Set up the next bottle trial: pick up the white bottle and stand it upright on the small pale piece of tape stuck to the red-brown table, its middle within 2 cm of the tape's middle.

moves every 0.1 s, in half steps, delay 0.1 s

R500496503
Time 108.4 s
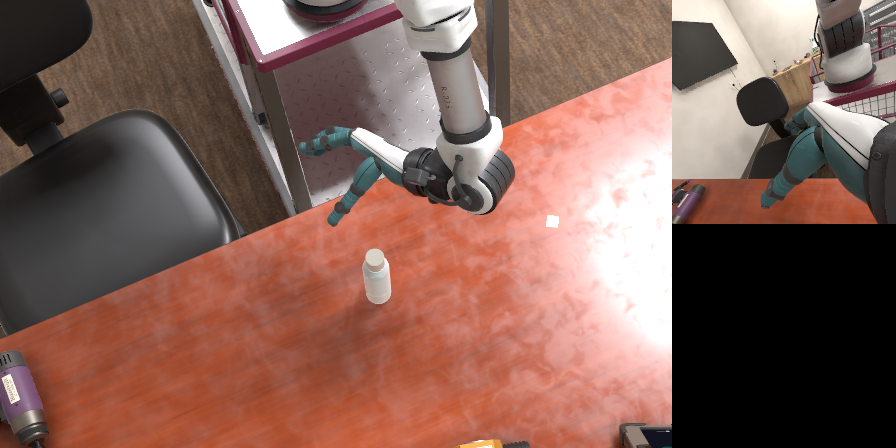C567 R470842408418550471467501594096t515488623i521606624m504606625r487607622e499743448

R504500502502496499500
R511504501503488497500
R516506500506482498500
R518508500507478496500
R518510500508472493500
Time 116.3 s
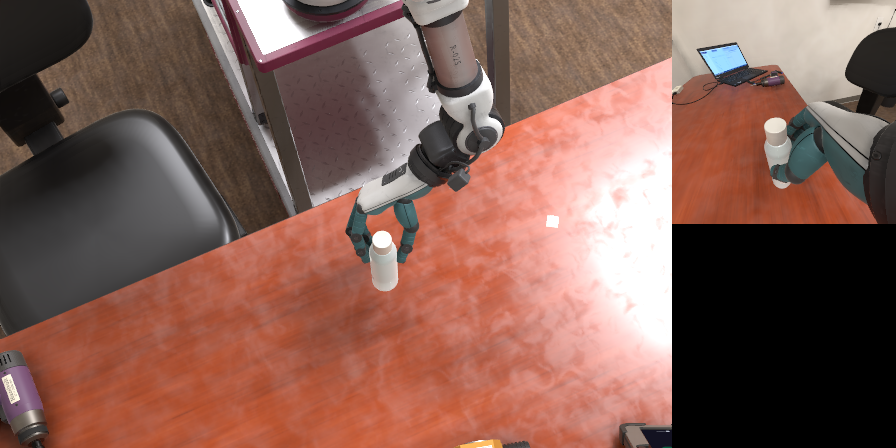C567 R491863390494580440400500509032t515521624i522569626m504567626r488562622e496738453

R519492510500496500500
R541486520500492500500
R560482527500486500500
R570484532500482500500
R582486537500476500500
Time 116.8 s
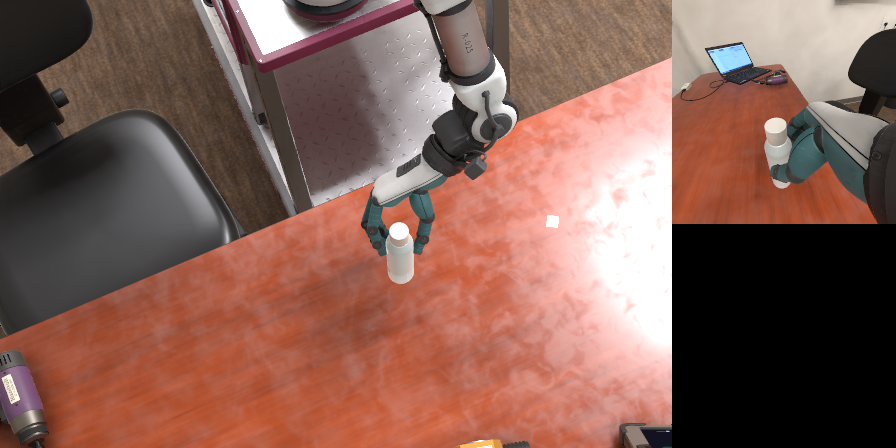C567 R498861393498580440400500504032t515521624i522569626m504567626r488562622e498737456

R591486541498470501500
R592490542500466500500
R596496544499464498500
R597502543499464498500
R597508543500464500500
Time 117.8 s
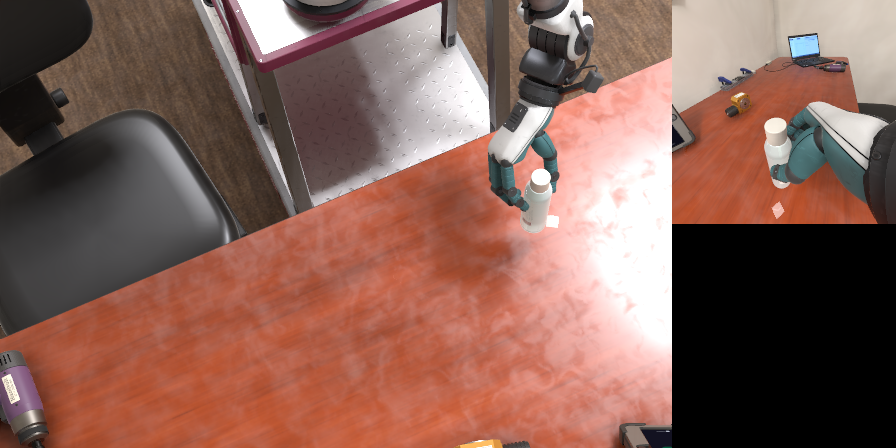C567 R548865413530580448414500449031t515521624i522569626m504567626r488562622e516740464

R526542515499492498500
R511532506
R504522505
R500510503
hold
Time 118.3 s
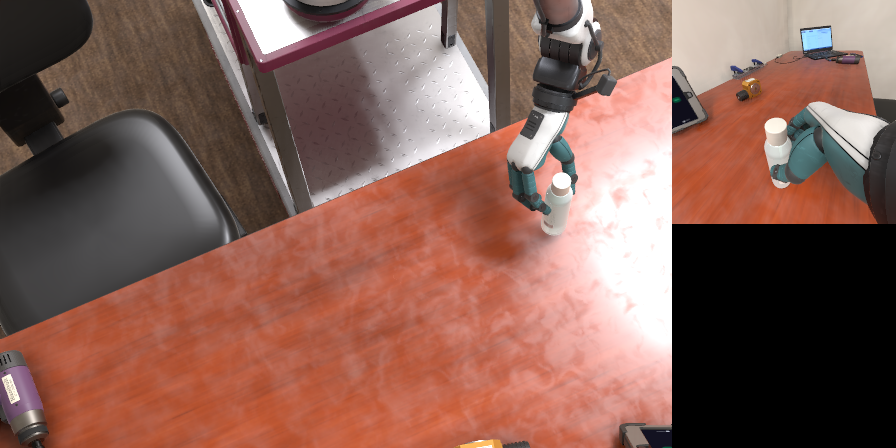C567 R555876416534579450417500444031t515521624i522569626m504567626r488562622e524748460

hold
Rt500507499i499496499m500498499
Rt499500500i499500500m500500501
Rt500498500i500502500m500502500r500502500
Rt500496500i501504500m500504500r500505500
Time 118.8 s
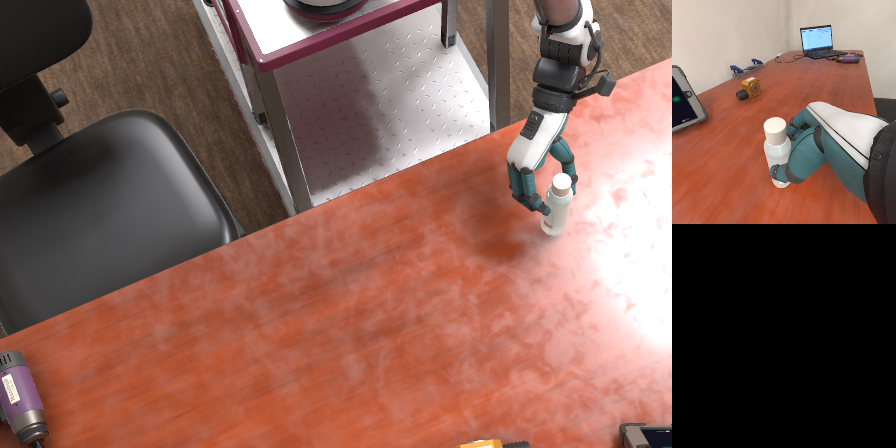C567 R555876416534579450417500444033t516520625i521569626m504567626r488562622e524749460

Rt500491500i501511500m500509499r500513500
Rt500480500i500521500m500519500r500528500
Rt500485500m500517500
Rm500514499
hold
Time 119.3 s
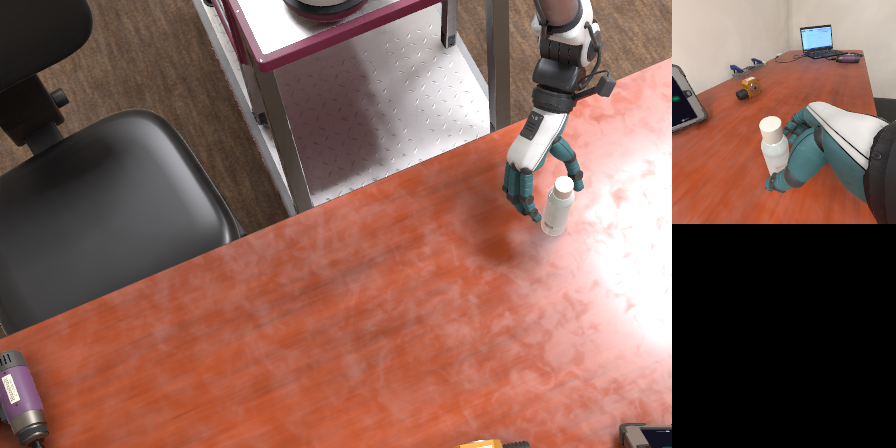C567 R555876416534579450417500444070t516503625i522590626m504585626r488588622e525749459

R501498502t499500500i499500500m500503500
R497490505t499489499i499511499m500513500r500510500
R490476513t500487498i500513499m500515500r500515500
R486458523
R482446528i500504499m500504500
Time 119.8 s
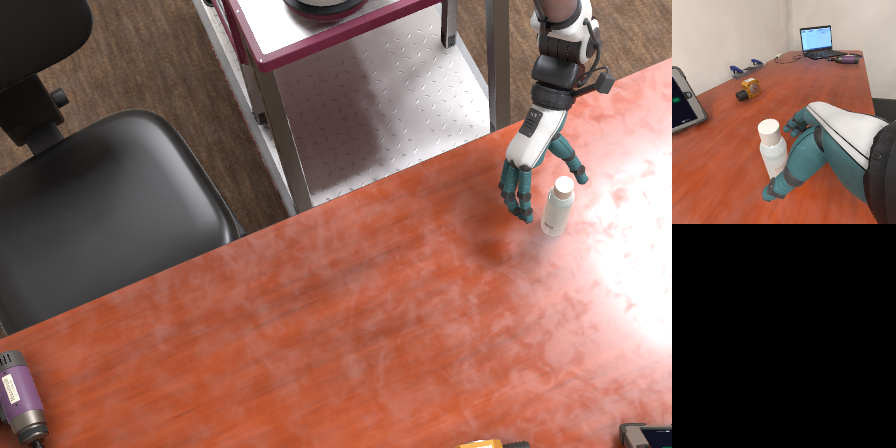C567 R554875416534579450417500444089t515494624i521599625m504599626r488598622e523747461

R479432531i500501500
R476422534
R476414534
R479418528
R484428524
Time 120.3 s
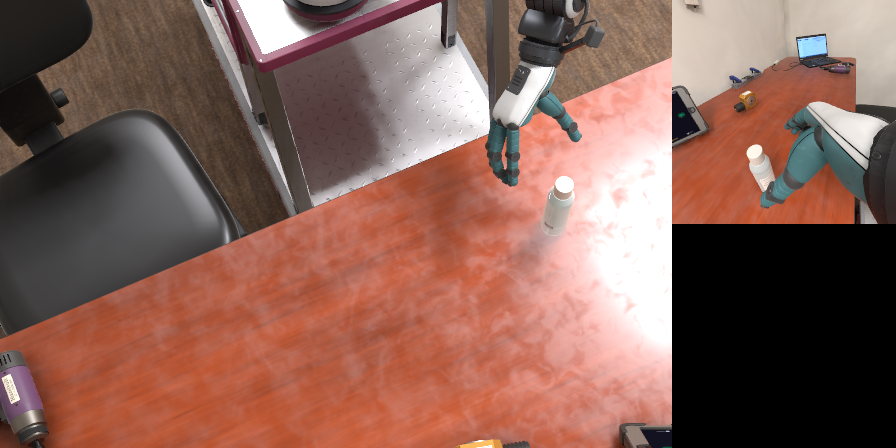C567 R548856425535579450417501444096t515488623i521606624m504607625r488607622e510732474

R489438520
R492456512
R495478507
R500494503
hold
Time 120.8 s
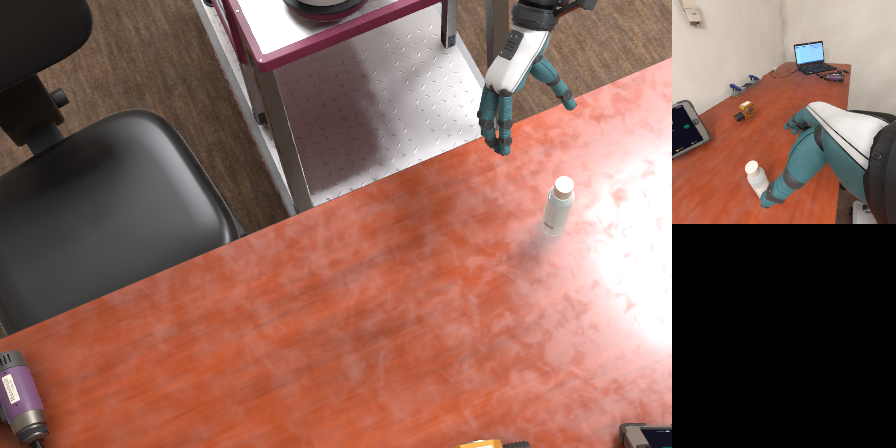C567 R545842429534579450417501444096t515488623i521606624m504607625r488607622e499724485

hold
hold
hold
hold
hold
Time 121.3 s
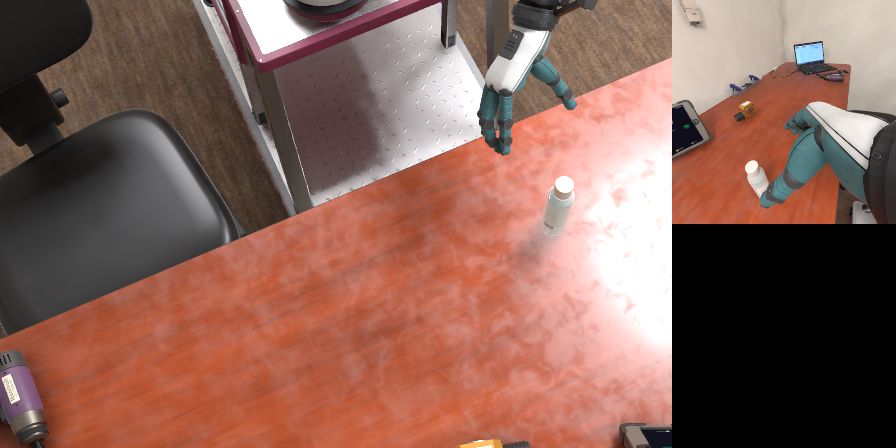C567 R545843429534579450417500444096t515488623i521606624m504607625r488607622e499724485

hold
hold
hold
hold
hold
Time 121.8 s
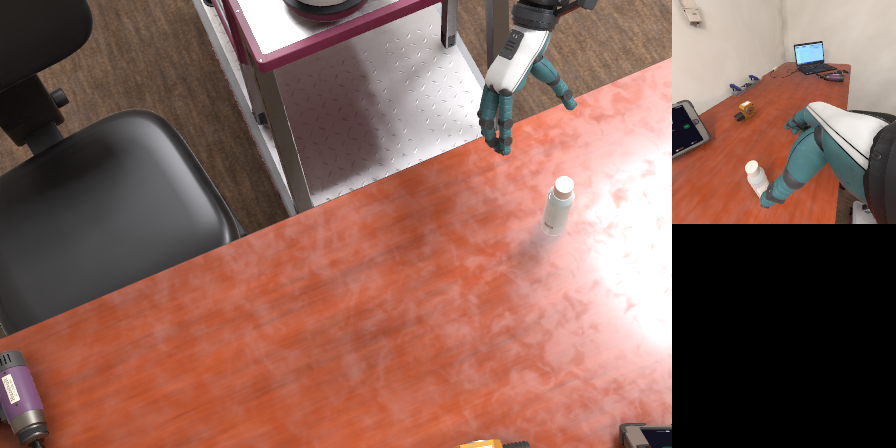C567 R545843429534579450417500444096t515488623i521606624m504607625r488607622e499724485

done
